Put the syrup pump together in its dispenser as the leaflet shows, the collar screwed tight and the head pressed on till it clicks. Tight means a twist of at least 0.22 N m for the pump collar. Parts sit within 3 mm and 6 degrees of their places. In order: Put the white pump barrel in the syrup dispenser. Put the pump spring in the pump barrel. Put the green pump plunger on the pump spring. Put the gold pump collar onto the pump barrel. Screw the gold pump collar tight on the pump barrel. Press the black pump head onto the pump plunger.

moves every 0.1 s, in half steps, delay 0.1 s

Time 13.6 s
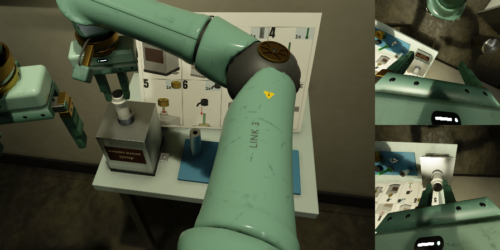C553 R457619359500600500400500491025e519573322 L441593312500600500400500490110e369529304

hold
R500498497
hold
hold
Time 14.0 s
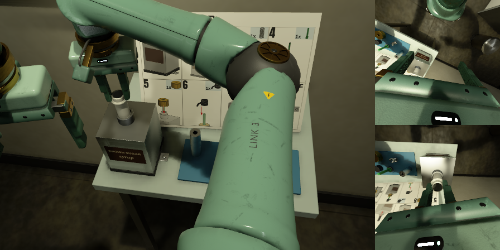C553 R457619359500600500400500491025e519573322 L441592312500600500400500490110e369529304

R501502499
R501506499
R501512499
R499516499
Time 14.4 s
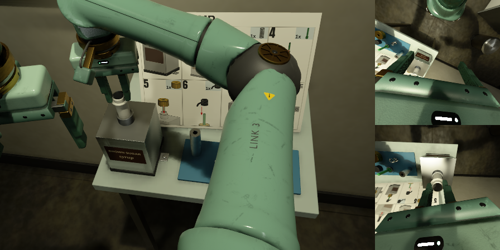C553 R457620359500600500400500491025e519574322 L441592312500600500400500490110e369529304

R499520499
R501522499
R501522499
R501522499
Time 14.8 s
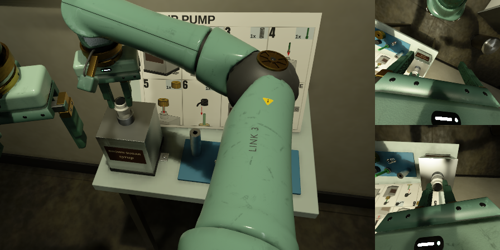C553 R457625359500600500400500491025e519577322 L441593312500600500400500490110e369529304

R501520499
R500516497e497520497
R501512499e497516497
R501510499
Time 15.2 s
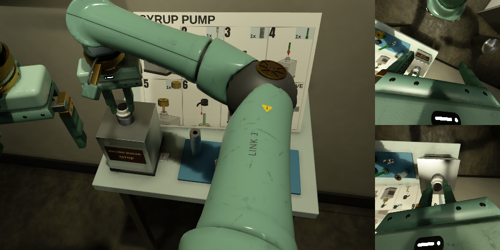C553 R457629359500600500400500491025e519581321 L441592312500600500400500490110e369529304

R501508499
R501508499
R500506497
R500504497
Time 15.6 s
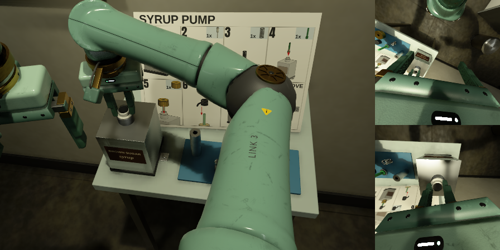C553 R457631359500600501400500491025e519582321 L441593312500600500400500490110e369529304

hold
hold
R499502499500500500515
hold
hold
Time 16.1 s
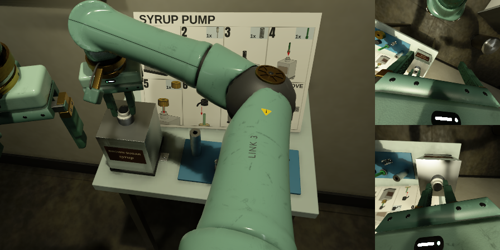C553 R457631359500600501400500491040e519582321 L441593312500600500400500490110e369529304

hold
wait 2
R500490500
R500482500
R500472497
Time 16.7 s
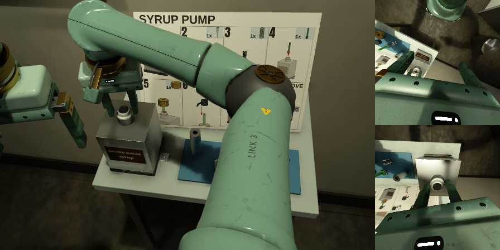C553 R457630359500600501400500491040e519581321 L441592312500600500400500490110e369529304

R503466497
R517462495
R534466489
R554484484
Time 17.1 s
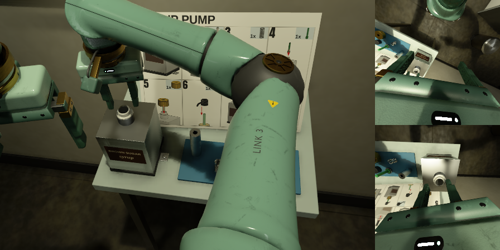C553 R461622358500600501400500491040e523576321 L441593312500600500400500490110e369529304

R572502480
R579514478
R577520478
R575526480e558524462
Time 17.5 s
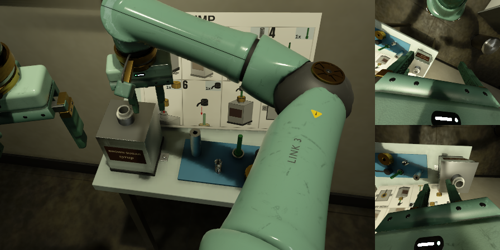C553 R477625354500600501400500491040e537577314 L441593312500600500400500490110e369529304

R572530480e556524460
R572534480
R570534480
R571536478
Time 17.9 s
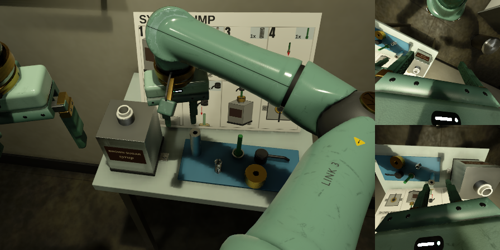C553 R492632349500600501400500491040e549582304 L441592312500600500400500490110e369529304

R568540478
R561550482
R552558488
R537568492
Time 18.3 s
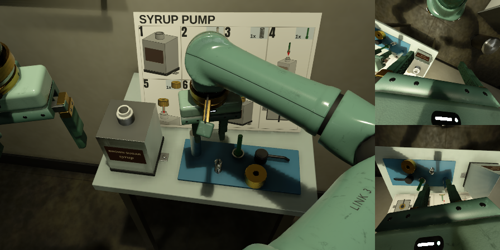C553 R505642346500600501400500491040e557585295 L441592312500600500400500490110e369529304

R524574493
R510568496
R501560499
R499548499
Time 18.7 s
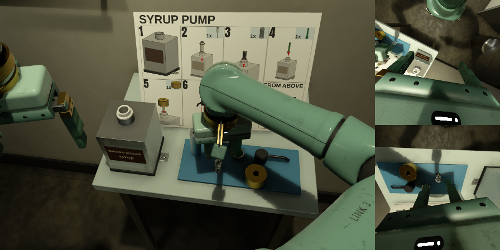C553 R508657345500600500400500491040e557591292 L441592312500600500400500490110e369529304

R499540499
R499528499
R499518499
R499508499
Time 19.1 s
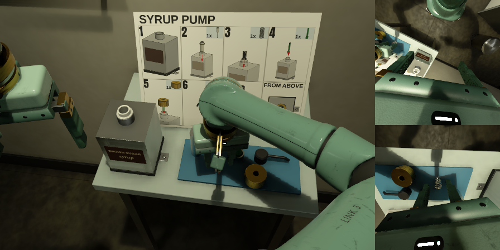C553 R508664345500600500400500491040e556594292 L441592312500600500400500490110e369529304

hold
hold
hold
R497498500500500500497
hold
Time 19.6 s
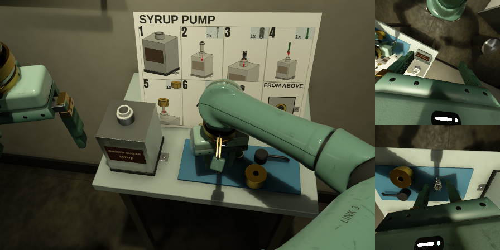C553 R508664345500600501400500491038e556594292 L441592312500600500400500490110e369529304

R497498500500500500497
hold
R500498500500500500497
hold
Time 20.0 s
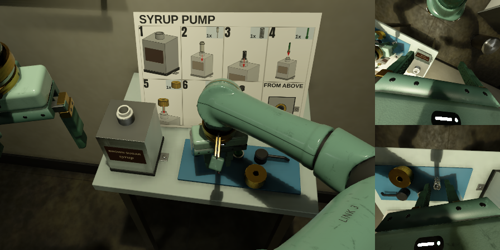C553 R508664345500600500400500491032e556594292 L441592312500600500400500490110e369529304

R500498500501500499497
hold
R500498497500500500497
hold
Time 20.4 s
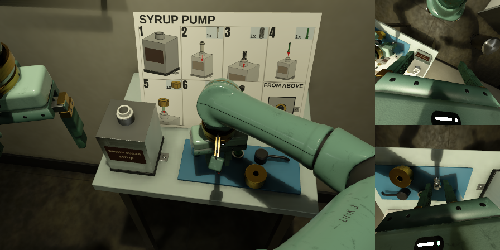C553 R508664345500600501400500491026e556594292 L441592312500600500400500490110e369529304

R500500500500500500497
hold
R499500499500500500497
hold
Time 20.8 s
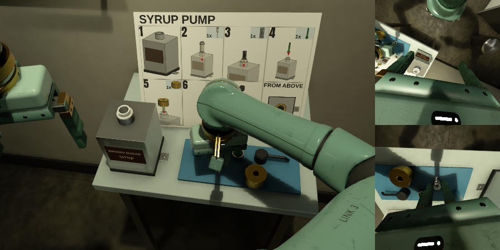C553 R508664345500600501400500491020e556594292 L441593312500600500400500490110e369529304

R501498499500500500497
hold
R500498500500500500497
hold
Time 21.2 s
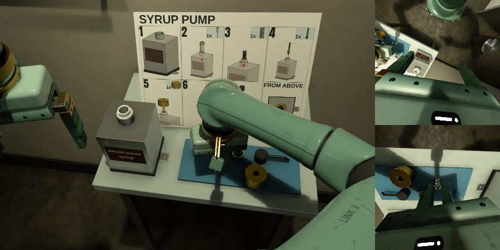C553 R508664345500600501400500491017e556594292 L441593312500600500400500490110e369529304

R499500499500500500497
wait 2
R500494500
R499490499
R499482499
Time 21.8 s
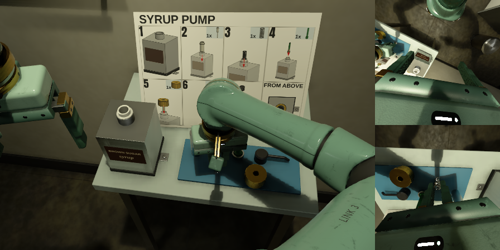C553 R508663345500600501400500491017e556594292 L441593312500600500400500490110e369529304

R499474499
R500466500
R500460500
R499452499
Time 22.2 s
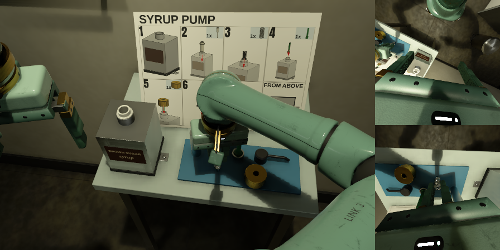C553 R507657345500600501400500491017e557591292 L441593312500600500400500490110e369529304

R500446497
R497436497
R494428500
R489428503
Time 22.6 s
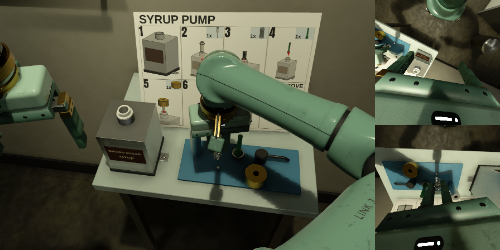C553 R507643344500600501400500491017e558585293 L441592312500600500400500490110e369529304

R480430505
R470436510
R463440511
R455444514
